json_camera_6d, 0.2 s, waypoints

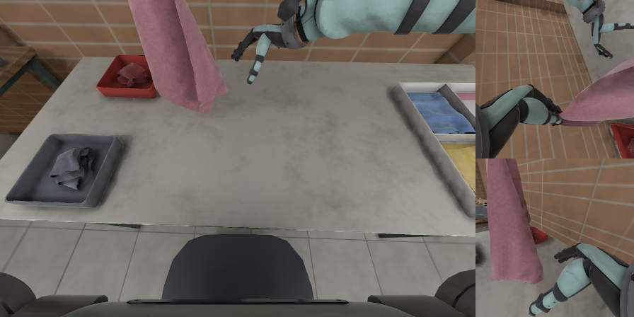R 12 -218 381, -58 55 60, -35 -83 43, 81, tips 13 -9 104, 18 88 105, 3 89 106. L -155 -352 160, -44 -10 89, -75 59 -30, 0, tips 9 -38 105, 18 -41 105, 1 -41 106. Base. Head 0 49. Camera 450, 0 -46 -89
{"right": {"position": [0.012, -0.218, 0.381], "rotation": [-0.739, -0.043, -0.672, -0.346, -0.832, 0.434], "gripper": 0.081, "thumb": [0.013, -0.009, 0.104], "index": [0.018, 0.088, 0.105], "middle": [0.003, 0.089, 0.106]}, "left": {"position": [-0.155, -0.352, 0.160], "rotation": [0.498, 0.797, 0.341, -0.745, 0.595, -0.302], "gripper": 0.000, "thumb": [0.009, -0.038, 0.105], "index": [0.018, -0.041, 0.105], "middle": [0.001, -0.041, 0.106]}, "base": [0.000, 0.000, 0.000], "head": [0.000, 0.849]}

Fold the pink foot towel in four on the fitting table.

{"right": {"position": [0.012, -0.218, 0.381], "rotation": [-0.739, -0.043, -0.672, -0.346, -0.832, 0.434], "gripper": 0.081, "thumb": [0.013, -0.010, 0.103], "index": [0.018, 0.089, 0.104], "middle": [0.004, 0.090, 0.105]}, "left": {"position": [-0.155, -0.352, 0.160], "rotation": [0.498, 0.797, 0.341, -0.745, 0.595, -0.302], "gripper": 0.000, "thumb": [0.015, -0.060, 0.096], "index": [0.016, -0.026, 0.099], "middle": [0.004, -0.033, 0.102]}, "base": [0.000, 0.000, 0.000], "head": [0.000, 0.849]}
